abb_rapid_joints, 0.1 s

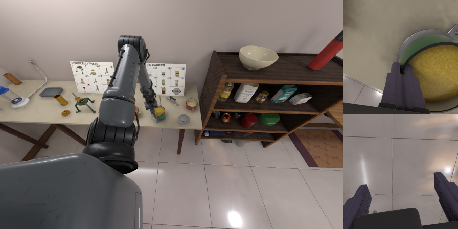R joints 25 1 -1 75 6 -100 -5, 574 -254 847, 0 0 -100, 0 -100 0, 94. L joints -30 113 -60 94 2 16 19, 120 696 850, 0 0 -100, 99 13 0, 5. Torso joints 472. Base. Head 80 52. Camera 173 74 1599, 11 60 -79, 98 -17 0
T_ROB_R: MoveAbsJ [25.3,0.7,-0.9,75.1,5.6,-100.4,-5.0], vmax, fine, tool0;
T_ROB_R: g_MoveTo 94.0;
T_ROB_L: MoveAbsJ [-29.8,112.5,-60.3,93.8,2.0,15.7,19.1], vmax, fine, tool0;
T_ROB_L: g_MoveTo 4.8;
Set_torso [472.3];
Set_base [0.0,0.0,0.0];
Set_head [80.0,52.1];

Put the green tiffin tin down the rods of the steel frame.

T_ROB_R: MoveAbsJ [25.3,0.7,-0.9,75.0,5.6,-100.3,-5.0], vmax, fine, tool0;
T_ROB_L: MoveAbsJ [-30.2,110.5,-59.2,92.4,1.4,15.1,18.3], vmax, fine, tool0;
T_ROB_L: g_MoveTo 0.0;
Set_head [79.9,52.1];
